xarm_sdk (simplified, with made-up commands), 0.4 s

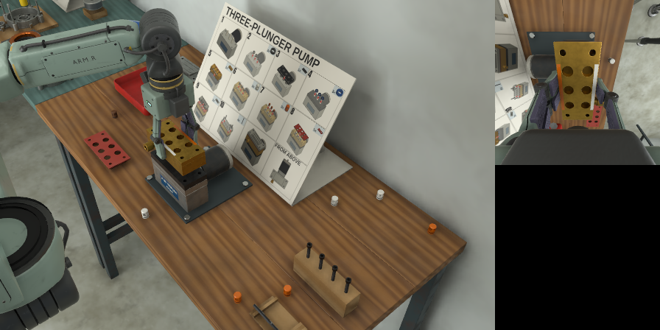R 578 241 142, 0 0 -100, -100 -7 0, 56. Base. Camera 258 -492 826, 41 60 -69, 82 -57 -1
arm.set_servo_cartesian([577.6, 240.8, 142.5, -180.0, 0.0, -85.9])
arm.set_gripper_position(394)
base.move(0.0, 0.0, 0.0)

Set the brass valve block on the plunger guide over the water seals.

arm.set_servo_cartesian([576.8, 239.6, 137.6, -180.0, 0.0, -85.9])
arm.set_gripper_position(327)
base.move(0.0, 0.1, 0.0)
